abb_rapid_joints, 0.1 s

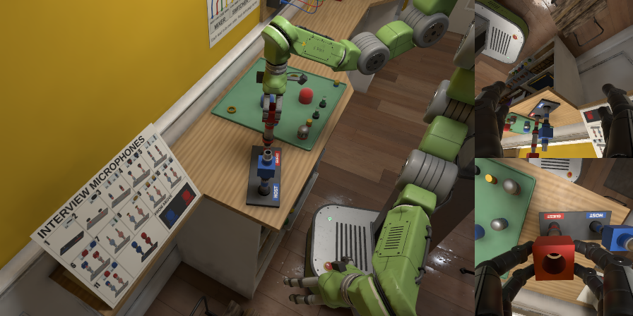R joints -28 3 51 62 110 159 43, 485 19 242, 0 0 -100, -9 100 0, 46, tips 19 -31 146, 18 31 146, -18 31 146, -18 -31 146. L joints 69 -7 57 51 135 161 -101, 304 503 181, 26 -43 -87, 85 52 0, 126, tips 18 74 147, 18 -74 147, -18 -74 147, -18 74 147. Torso joints 838. Base. Camera 435 830 946, 12 -64 -76, -98 -20 0
T_ROB_R: MoveAbsJ [-28.2,3.4,51.4,61.9,110.2,159.0,43.2], vmax, fine, tool0;
T_ROB_R: g_MoveTo 46.0;
T_ROB_R: Set_thumb [18.6,-30.9,146.2];
T_ROB_R: Set_index [18.4,31.1,146.0];
T_ROB_R: Set_middle [-18.4,31.3,146.3];
T_ROB_R: Set_ring [-18.4,-30.7,146.3];
T_ROB_L: MoveAbsJ [69.2,-6.7,56.9,50.7,134.8,161.4,-100.6], vmax, fine, tool0;
T_ROB_L: g_MoveTo 126.1;
T_ROB_L: Set_thumb [18.4,74.0,146.6];
T_ROB_L: Set_index [18.4,-74.1,146.5];
T_ROB_L: Set_middle [-18.4,-74.1,146.5];
T_ROB_L: Set_ring [-18.4,74.1,146.5];
Set_torso [838.5];
Set_base [0.0,0.0,0.0];

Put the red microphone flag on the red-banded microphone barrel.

T_ROB_R: MoveAbsJ [-28.2,3.2,50.3,61.7,114.5,154.2,47.5], vmax, fine, tool0;
T_ROB_R: g_MoveTo 31.0;
T_ROB_R: Set_thumb [18.5,-12.9,141.2];
T_ROB_R: Set_index [18.4,4.2,138.1];
T_ROB_R: Set_middle [-18.4,4.4,138.2];
T_ROB_R: Set_ring [-18.4,-4.0,137.6];
T_ROB_L: MoveAbsJ [69.2,-6.4,55.9,51.2,135.3,160.8,-100.1], vmax, fine, tool0;
Set_torso [841.8];
Set_base [0.1,0.1,0.0];
